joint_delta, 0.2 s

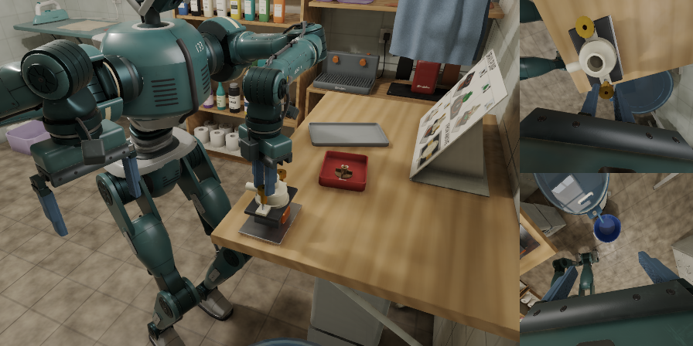R joints 114 75 -90 107 -77 110 -145, 381 -381 214, 0 0 -100, 0 -100 0, 110. L joints 102 -2 -95 72 103 -89 150, 457 -84 131, 0 0 -100, 97 -22 0, 26. Torso joints 360. Base. Camera 857 -560 560, -55 64 -54, 76 65 0

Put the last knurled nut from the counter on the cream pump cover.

L500501497508501504564489 B500500500
